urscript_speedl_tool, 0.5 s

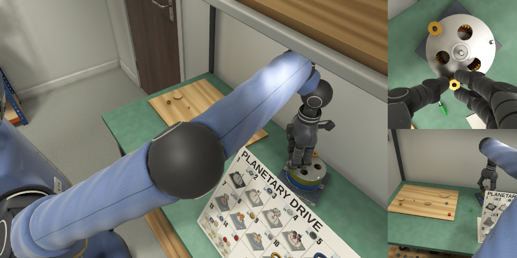R 305 733 589, 0 100 0, 2 0 -100, 6, tips 0 -16 176, 15 12 178, -15 14 177. Base. Camera 844, -1 71 71, 100 2 0

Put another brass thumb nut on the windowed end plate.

speedl(in_tool([0.005, 0.004, 0.003, 0.00, 0.01, 1.88]), a=5)
rq_move(255)
set_thumb([0.000, 0.008, -0.005])
set_index([0.000, -0.004, -0.003])
set_middle([0.000, -0.006, -0.003])
set_base([0.000, 0.000, 0.000])
